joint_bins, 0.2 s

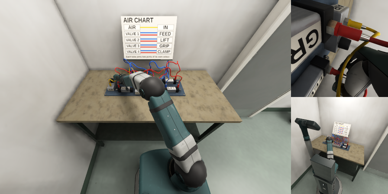R joints -31 48 77 -13 -72, 754 392 924, 87 -14 -47, 16 99 1, 0, tips 16 36 106, 18 58 108, 6 45 62. Torso joints 524. Base. Head 0 49. Camera 17 172 1473, 66 0 -75, -1 -100 0

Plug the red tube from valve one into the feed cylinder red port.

128 125 129 130 128 1 128 128 128 128 128 128 128 128 128 128 128 128 128 128 128
